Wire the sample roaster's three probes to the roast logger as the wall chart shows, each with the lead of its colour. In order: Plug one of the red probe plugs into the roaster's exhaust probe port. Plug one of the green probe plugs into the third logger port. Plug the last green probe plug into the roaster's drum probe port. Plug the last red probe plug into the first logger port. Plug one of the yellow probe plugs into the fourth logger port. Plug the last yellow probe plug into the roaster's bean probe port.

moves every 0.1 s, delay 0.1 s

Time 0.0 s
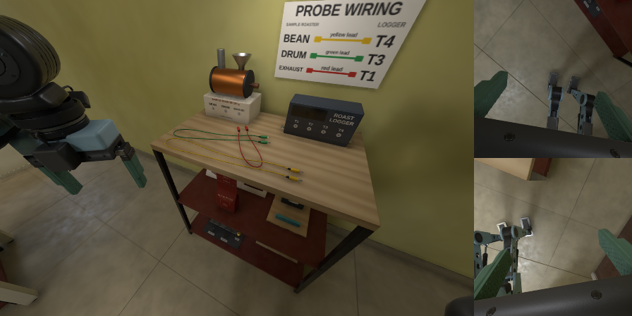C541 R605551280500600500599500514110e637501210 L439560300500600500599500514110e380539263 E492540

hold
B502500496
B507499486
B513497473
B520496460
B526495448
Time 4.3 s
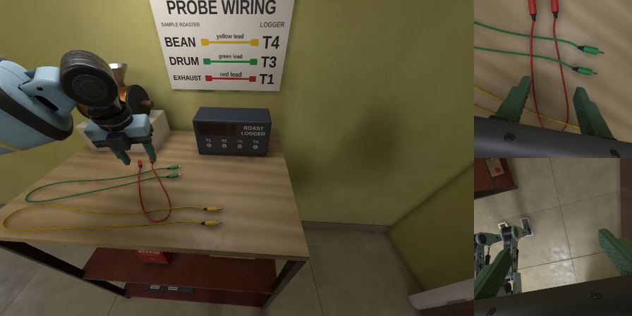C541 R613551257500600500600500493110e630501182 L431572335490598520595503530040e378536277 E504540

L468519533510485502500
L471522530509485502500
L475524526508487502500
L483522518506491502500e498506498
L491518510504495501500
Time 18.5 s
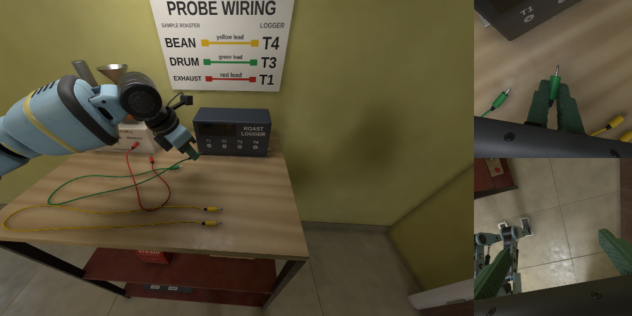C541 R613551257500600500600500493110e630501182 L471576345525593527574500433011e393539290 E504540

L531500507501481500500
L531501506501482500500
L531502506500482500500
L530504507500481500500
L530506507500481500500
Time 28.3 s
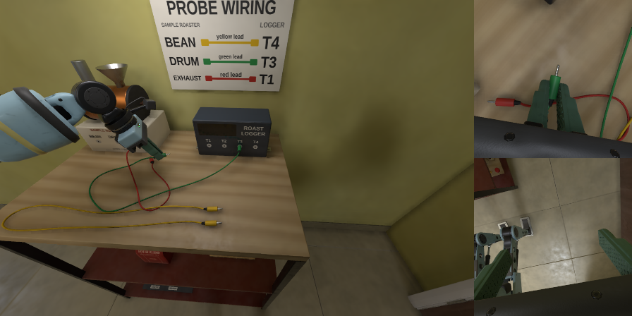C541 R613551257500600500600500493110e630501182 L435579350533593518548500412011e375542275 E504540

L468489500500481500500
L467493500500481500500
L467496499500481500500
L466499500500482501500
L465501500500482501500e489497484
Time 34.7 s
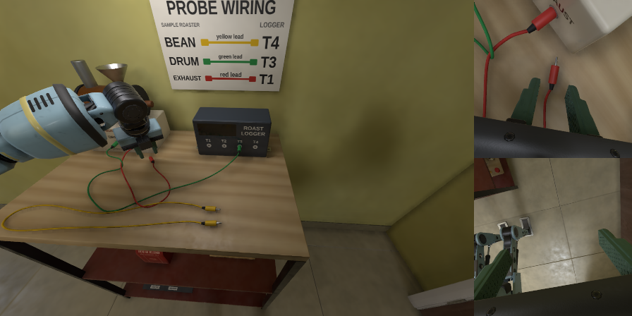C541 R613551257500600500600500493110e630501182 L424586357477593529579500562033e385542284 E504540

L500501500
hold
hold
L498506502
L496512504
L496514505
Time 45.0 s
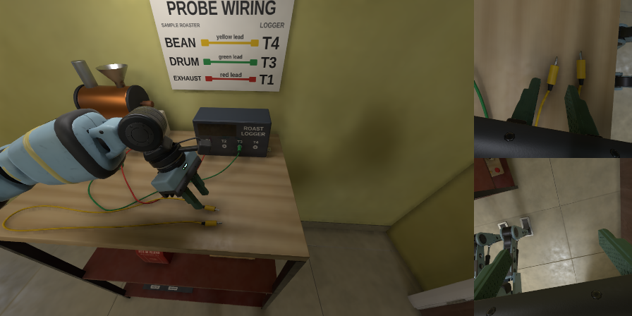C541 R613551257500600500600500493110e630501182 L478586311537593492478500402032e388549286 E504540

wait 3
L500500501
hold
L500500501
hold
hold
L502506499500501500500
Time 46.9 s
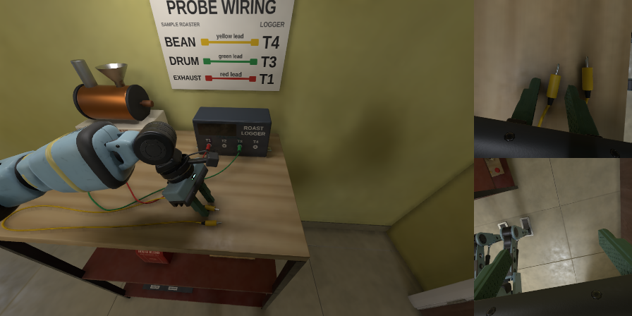C541 R613551257500600500600500493110e630501182 L481594311537593492478500402032e390552287 E504540

hold
hold
hold
L500499500
L500495500
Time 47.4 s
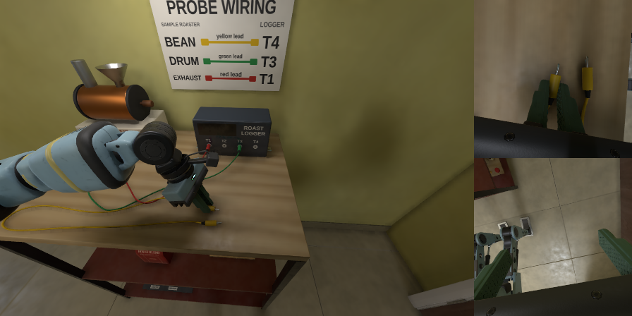C541 R613551257500600500600500493110e630501182 L481594311537593492478500402011e390552287 E504540

L500490500
L500485500
L500484500
L501490500
hold
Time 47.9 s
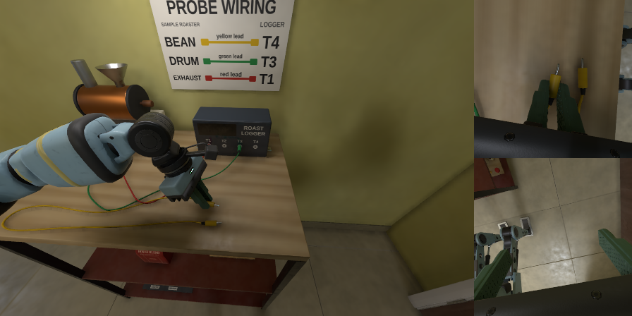C541 R613551257500600500600500493110e630501182 L481588311537593492478500402011e390549288 E504540

L500499500
hold
hold
hold
L502497502500496500500
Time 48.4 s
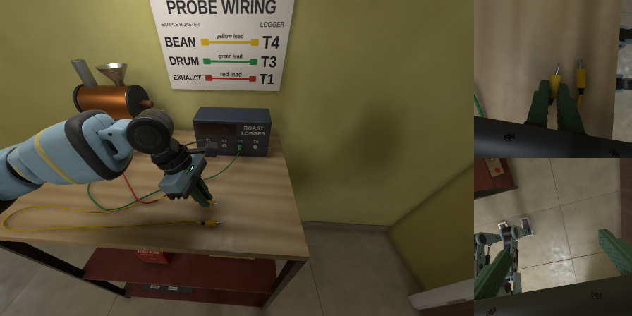C541 R613551257500600500600500493110e630501182 L482587311537593492478500402011e390549288 E504540

L504494505500492500500
L507490508500488500500
L508488510500485500500
L510487512500483500500e507488505
L512486514500482500500
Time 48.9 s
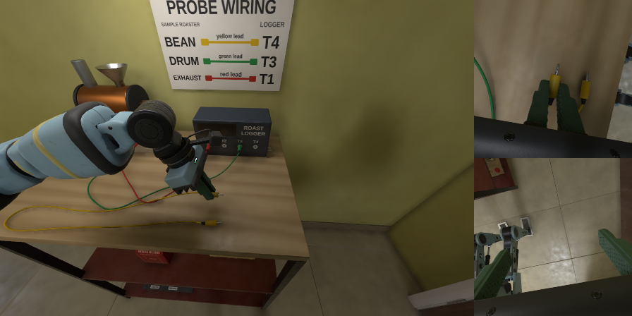C541 R613551257500600500600500493110e630501182 L485582315538593500501500400011e393546290 E504541

L512487515500481500500
L513489514500481500500
L514490515500481500500
L514491516500480500500
L514493516500480500500
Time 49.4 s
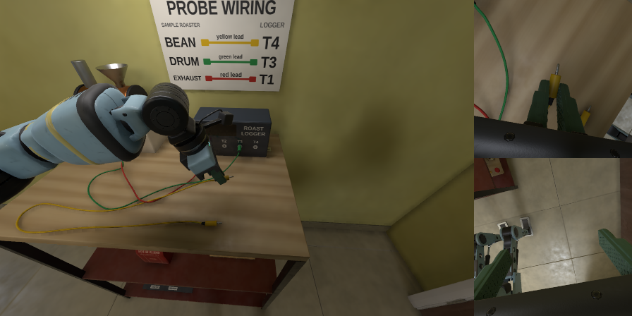C541 R613551257500600500600500493110e630501182 L493576324534593515540500408011e401541294 E504540

L515495517500481500500
L515497517500481500500
L515498516501481500500e520491507
L515499516501481500500
L516501516500481500500
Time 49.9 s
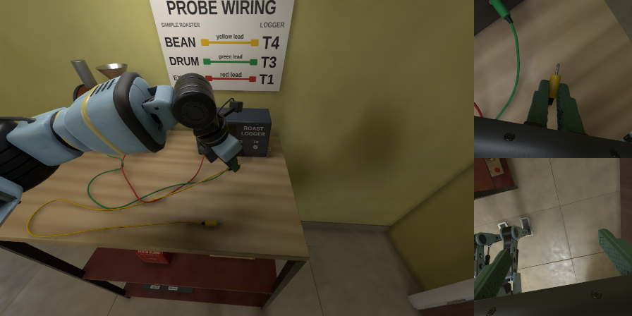C541 R613551257500600500600500493110e630501182 L500575332528593525567500426011e412537298 E504540

L515502517500481500500
L515502517501481500500
L515503517501481500500
L515504517500481500500
L514505517500481500500
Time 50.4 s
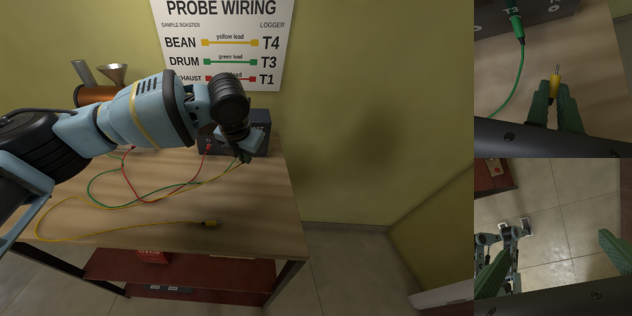C541 R613551257500600500600500493110e630501182 L508576342517593533589500454011e426536301 E504540

L513505517500481500500e527496502
L512506517501481500500
L511506517501481500500
L510508516500483500500
L507508514500486500500
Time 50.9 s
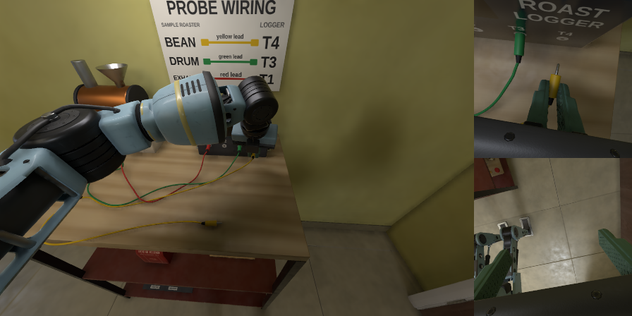C541 R613551257500600500600500493110e630501182 L515580352503593537600500490011e441536302 E504540

L505510513501492500500
L504510512
L502507508500499499500
hold
hold
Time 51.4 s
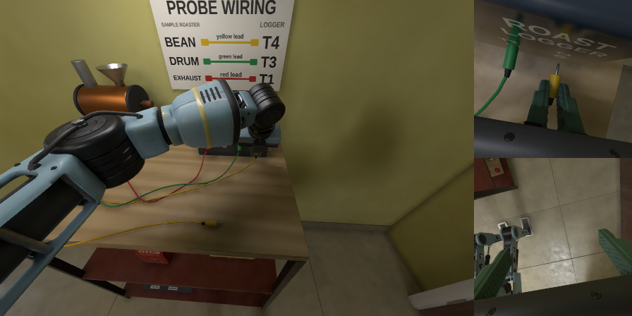C541 R613551257500600500600500493110e630501182 L516583356502593537600500496011e446538302 E504540

hold
hold
L500500502
L500500504
L501500505
L501500505
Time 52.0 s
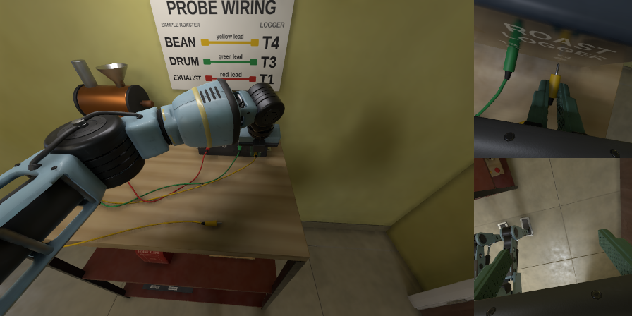C541 R613551257500600500600500493110e630501182 L516583357502593537600500495011e447538302 E504540

L501500504
L500500505
L500500507
L501500509
L501500509
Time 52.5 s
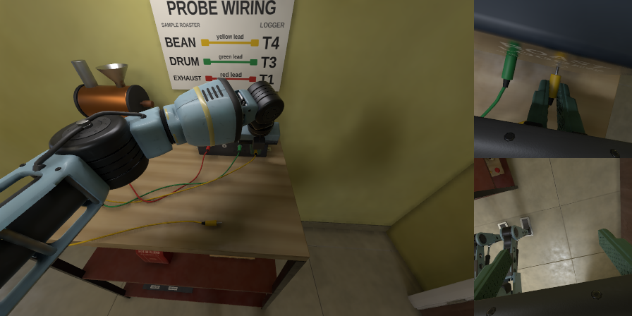C541 R613551257500600500600500493110e630501182 L516583360502593537600500496011e449538301 E504540

L501500509
L501500509
L501500509
hold
hold
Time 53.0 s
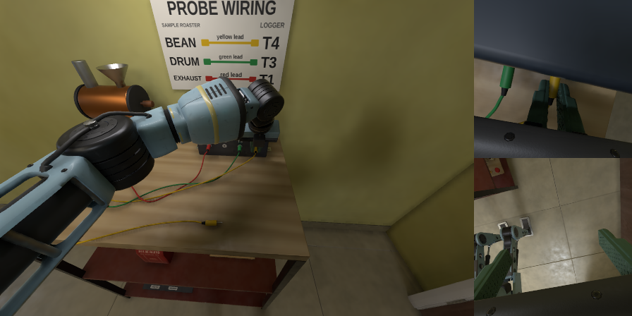C541 R613551257500600500600500493110e630501183 L517583362501593536600500496011e451538301 E504540

L501501504
L500501502
L500500500
hold
L501500499
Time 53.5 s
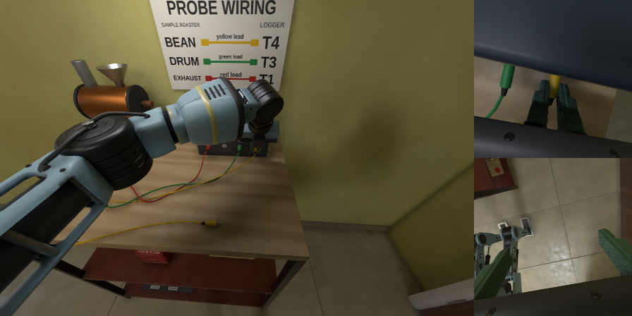C541 R613551257500600500600500493110e630501182 L517583361502593537600500496011e449538301 E504541

hold
hold
L501500499500501500521
hold
L500500500
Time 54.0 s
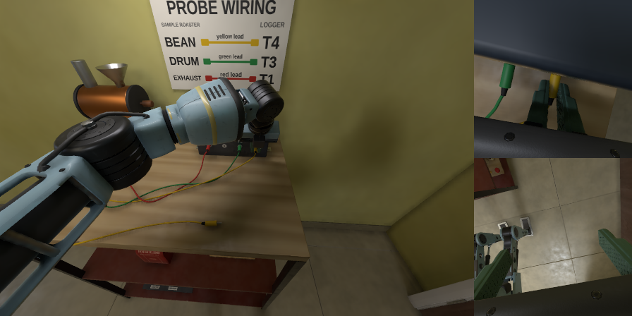C541 R613551257500600500600500493110e630501182 L517583361502593538600500495024e449538301 E504540

hold
L498496497
L497489491e493491501
L494485486500505500500e485489502
L490487482500511500500e474492502
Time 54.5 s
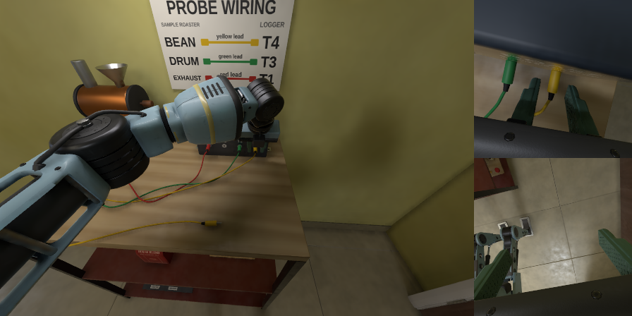C541 R613551257500600500600500493110e630501182 L516580358502593538600500494032e446535301 E504541

L487492479500515500500
L486495476500517500500
L485497475499518500500
L484499475499518500500
L484501475499518500500
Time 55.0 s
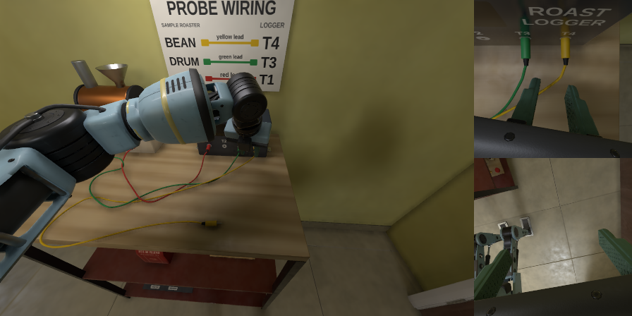C541 R613551257500600500600500493110e630502182 L509577346513593535594500465032e427536301 E504540

L484502475499519500500
L484501476500518500500e470501494
L484502476500518500500
L483502475500518500500
L483502475499518500500
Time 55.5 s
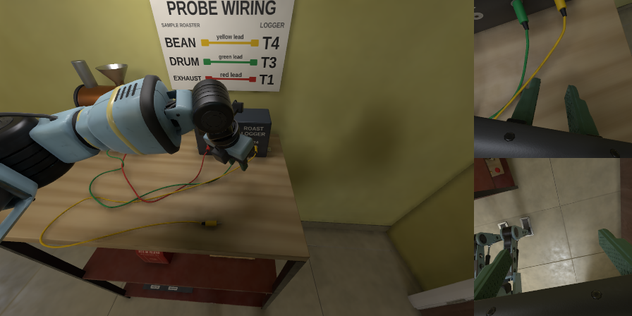C541 R613551257500600500600500493110e630502182 L500578333525592529576500435032e411538298 E504540

L483502476499518500500
L484502476500518500500
L484502476500518501500
L484501475499518501500
L484501475499518500500
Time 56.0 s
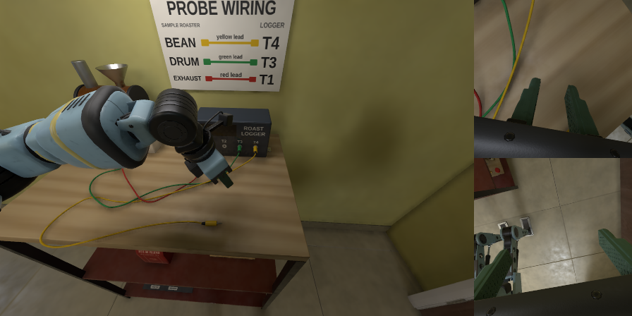C541 R613551257500600500600500493110e630502182 L491578320532593519550500414032e398541292 E504540

L484502475500518500500
L484503475500518500500e481502488
L485505476499518500500e482502488
L486507477499517500500
L488510479500516500500
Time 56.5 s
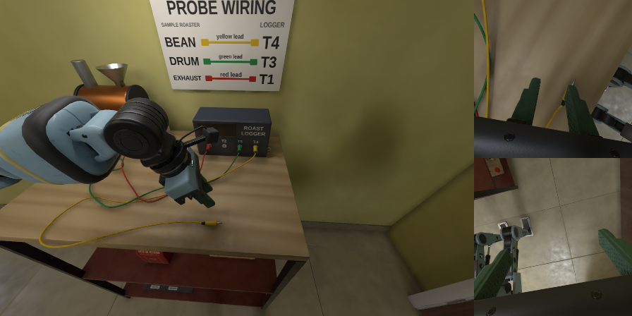C541 R613551257500600500600500493110e630501182 L483580306537593507519500402032e387543286 E504540

L492512483500513500500
L497514490500508500500
L501512495500504500500
hold
hold
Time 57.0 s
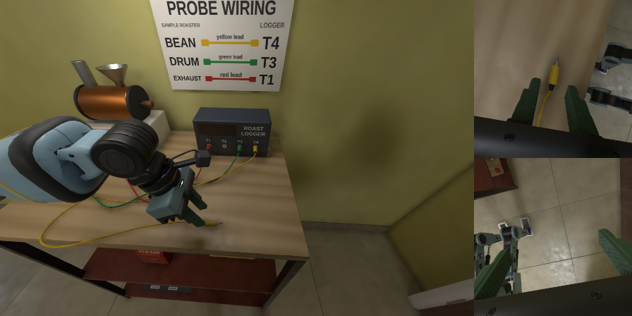C541 R613551257500600500600500493110e630501182 L480586300538593501502500400032e385547284 E504540

hold
L502506500
L504513500500499500500
L506515500
L506514500
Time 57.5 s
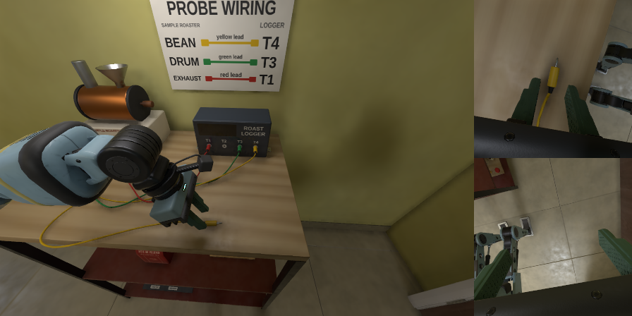C541 R613551257500600500600500493110e630501182 L481590300538593501503500400032e386549284 E504540

L504511500
L503508500
L502504501
L501502501
L500501500
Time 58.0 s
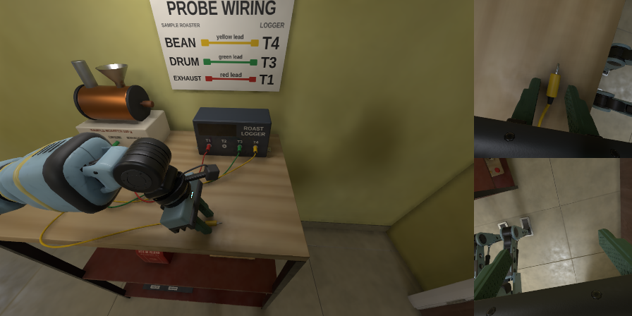C541 R613551257500600500600500493110e630501182 L483594300538593501503500400032e387551285 E504540

hold
hold
L500500500500499500467
hold
hold
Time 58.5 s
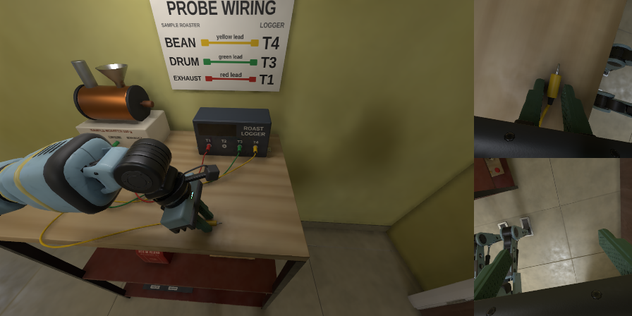C541 R613551257500600500600500493110e630501182 L483594300538593502504500400012e387551285 E504540

hold
L500499500
L500495500
L500490500
L500485500e502489502
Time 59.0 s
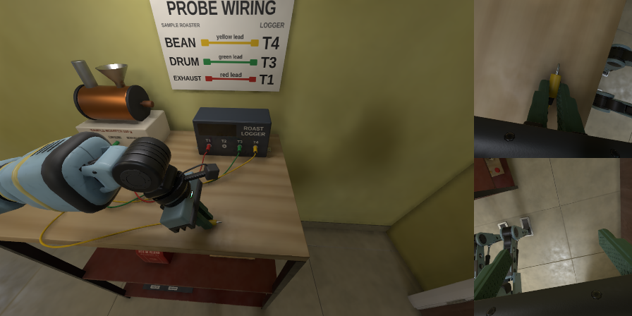C541 R613551257500600500600500493110e630501182 L483591300538593502504500400011e387550285 E504540

L500484500
L500490500
hold
L500500500
hold
L499499500
L493492503500497500500
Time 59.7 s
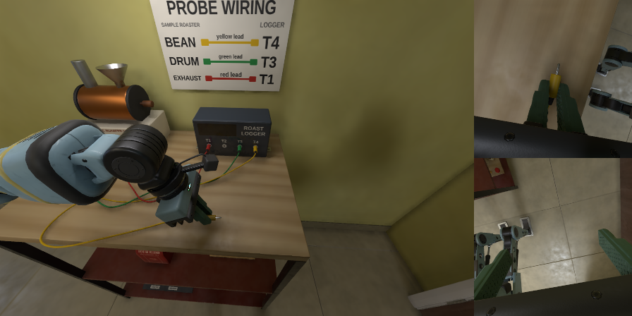C541 R613551257500600500600500493110e630501182 L483588300538593502504500400011e387547285 E504540

L486485506500493500500
L476478510500489500500
L467474514500486500500
L458476518499484500500
L452482521499482501500
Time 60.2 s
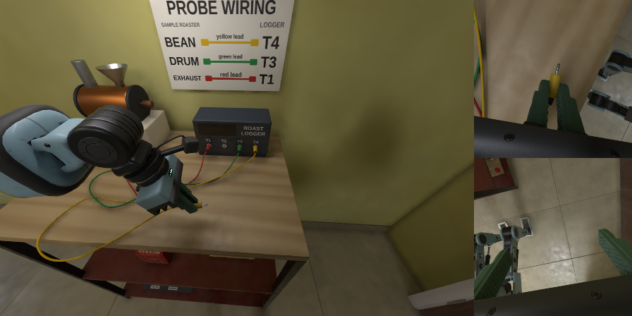C541 R613551257500600500600500493110e630501182 L471577305537592508522500402011e377542277 E504540

L450489522500481501500e473493469
L449496522500482500500e474495467
L449500523500482500500
L448502524500481501500
L447503524500481501500
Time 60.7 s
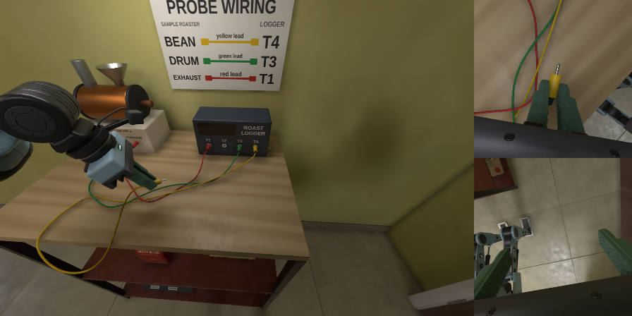C541 R613550257500600500600500493110e630501182 L444573317532593520554499416011e365540260 E504541

L447503524500482500500
L447503524501482500500
L446503524501481501500
L447503524500481501500e494498487
L448503524500481500500
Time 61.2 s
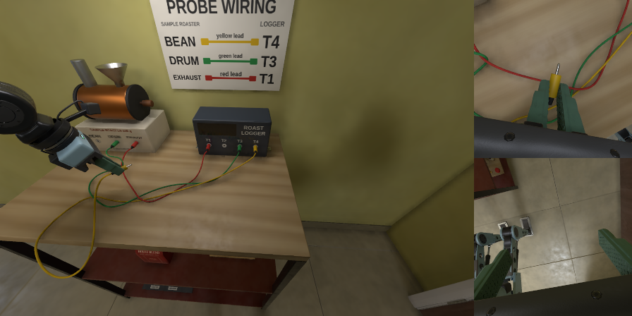C541 R613550257500600500600500493110e630501182 L415575330523593530579500439011e360541250 E504541

L449502524500481500500
L448503524500481501500
L449503524500481501500
L449503525500481501500
L452505529501482501500
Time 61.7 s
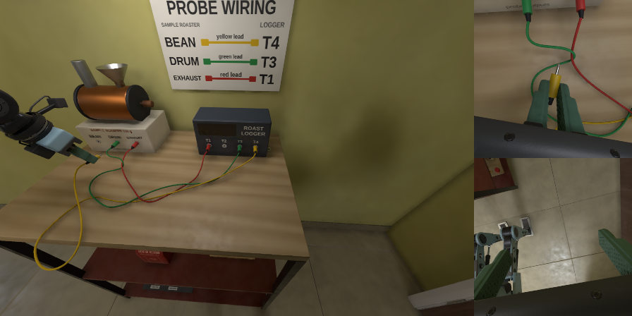C541 R613551257500600500600500493110e630501182 L387577342512593535596499471011e360542251 E504540

L458508533501483500500e509499520
L470511536500486500500
L482511536500491501500
L493511529501496501500
L499508521
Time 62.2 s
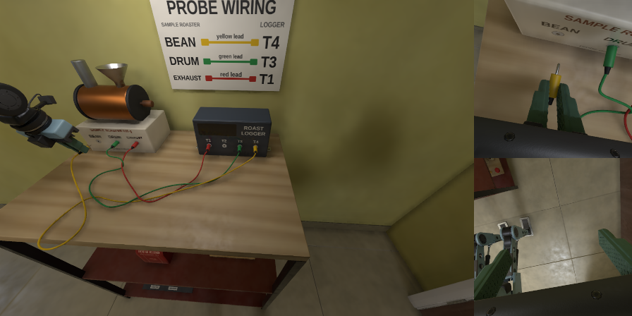C541 R613551257500600500600500493110e630501182 L369582360503593536600499495011e367543264 E504540

L501504511
hold
hold
L501500500
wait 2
L500500502
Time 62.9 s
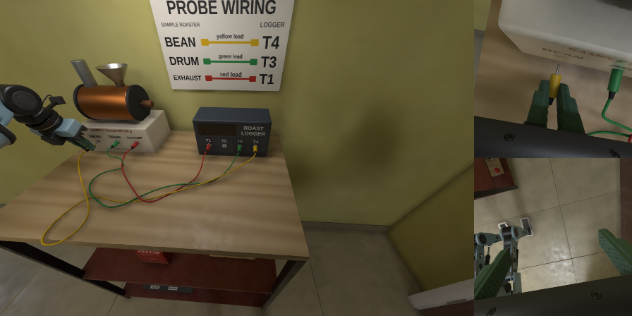C541 R613551257500600500600500493110e630501182 L369583364502593538600500495011e369543267 E504540

L500500505
L500499505
L501499504
L500500504
L500500505
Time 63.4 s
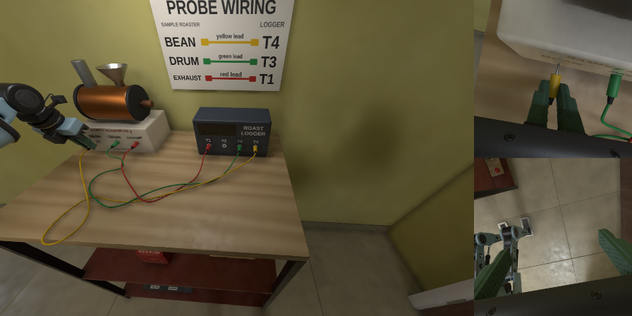C541 R613551257500600500600500493110e630501182 L369583366502593537600500495011e370543269 E504540

L501500507
L501501508
L501501509
L501501509
L501501509
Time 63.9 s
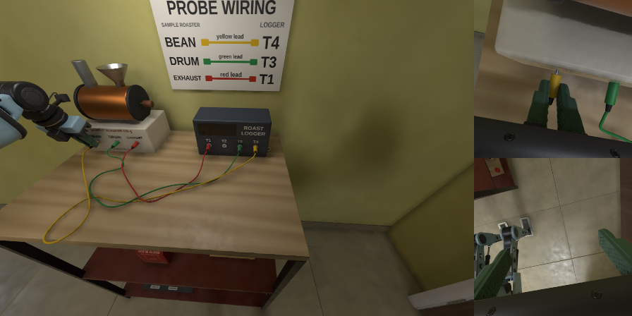C541 R613551257500600500600500493110e630501182 L369583369502593537600500495011e373543273 E504540

L501501508
L501501506
hold
L501501503
L501501501
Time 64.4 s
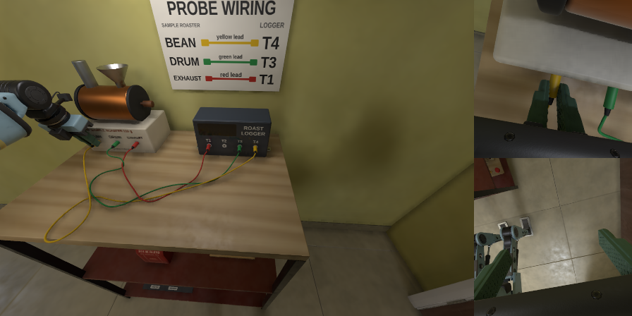C541 R613551257500600500600500493110e630501182 L369583370502593536600500495011e374543274 E504540

L501501500
L501501499
L501501499500500500500
hold
hold
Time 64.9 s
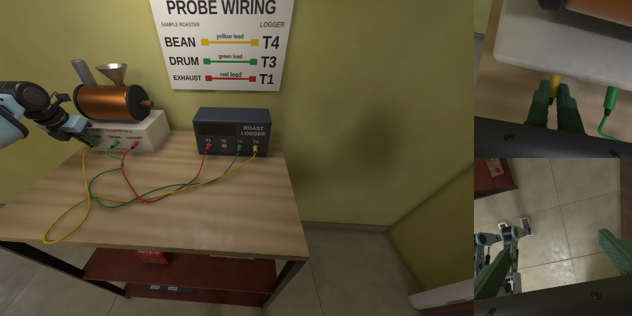C541 R613551257500600500600500493110e630501182 L369583369502593538600500495011e373543272 E504540

L501501499499500500521
hold
hold
hold
hold
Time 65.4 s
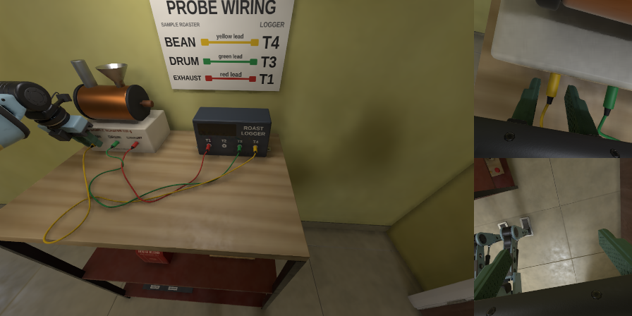C541 R613551257500600500600500493110e630501182 L370583369502593537600500495032e373543272 E504540

hold
L500495498
L500487495
L499477489
L498468484
L497463479e488485483
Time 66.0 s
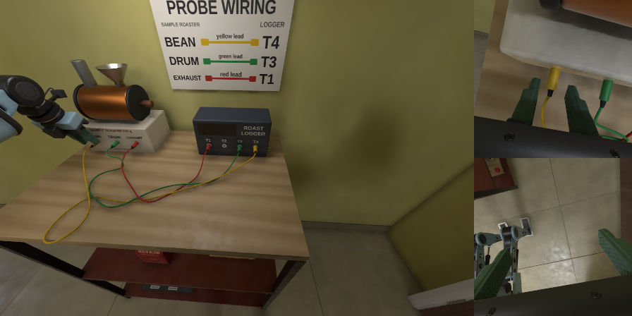C541 R613551257500600500600500493110e630501182 L369576365502593537600500495032e370540269 E504540

L498461475
L499460472
L499460472
L498462471
L498463470
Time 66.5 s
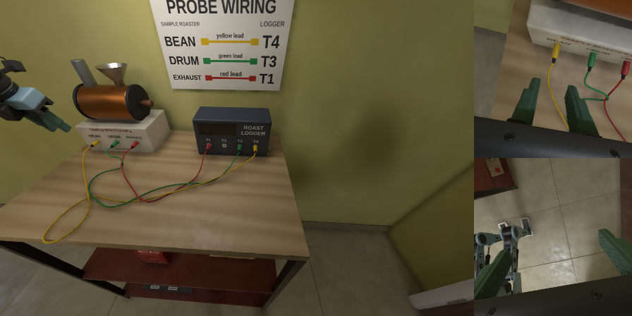C541 R613550257500600500600500493110e630501182 L369555351501593537600500495032e364534259 E504540

L499464471
L499467474
L499473479
L499480485
L499488492
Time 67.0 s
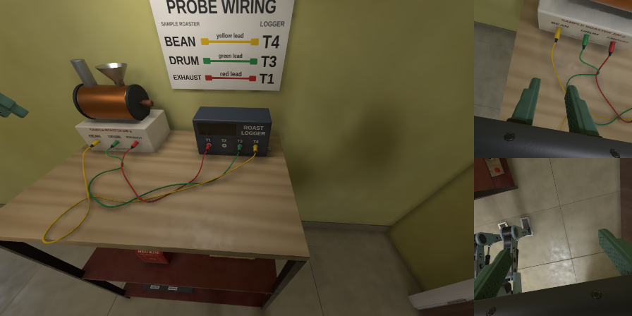C541 R613550257500600500600500493110e630501182 L368538338501593537600500495032e362531254 E504540

L500495497
hold
hold
L500500500
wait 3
L500500499
hold
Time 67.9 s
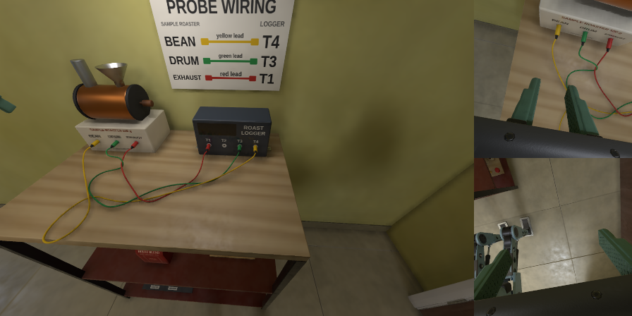C541 R613550257500600500600500493110e630501182 L368536336502593537600500495032e362530254 E504540

hold
hold
hold
hold
hold
